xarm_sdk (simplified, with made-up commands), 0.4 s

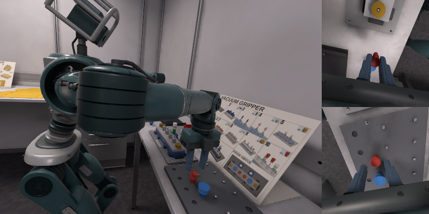R 408 -363 62, 0 0 -100, 100 3 0, 38. L 402 117 87, 0 1 -100, -100 -1 0, 16. Base. Camera 149 -727 345, 31 92 -24, 95 -29 10
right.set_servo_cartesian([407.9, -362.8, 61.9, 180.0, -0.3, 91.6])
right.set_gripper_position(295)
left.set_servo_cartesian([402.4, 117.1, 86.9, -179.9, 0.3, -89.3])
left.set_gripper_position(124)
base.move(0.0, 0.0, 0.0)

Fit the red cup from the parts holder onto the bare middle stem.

right.set_servo_cartesian([407.9, -363.0, 61.8, 180.0, -0.3, 91.6])
left.set_servo_cartesian([410.9, 34.6, 121.2, -180.2, 0.7, -89.3])
left.set_gripper_position(81)
